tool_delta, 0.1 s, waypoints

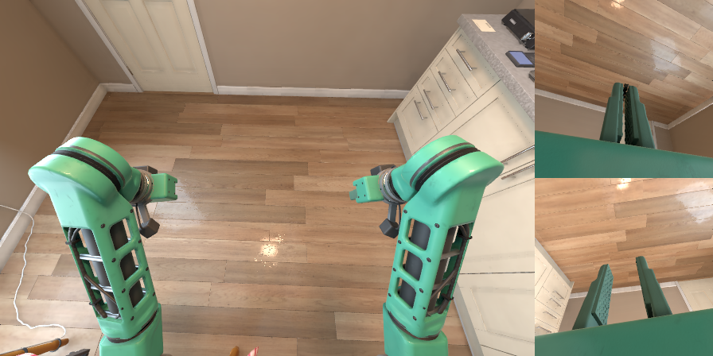R 235 465 188, -2 97 26, -100 0 -9, 33. L -247 464 185, -2 97 26, -100 0 -10, 6. Base. Head -6 63. Camera 763, 0 89 45, 100 0 0

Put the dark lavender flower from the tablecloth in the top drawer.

R500499500500500500500 L501499501500500500498 B458382356 E503500
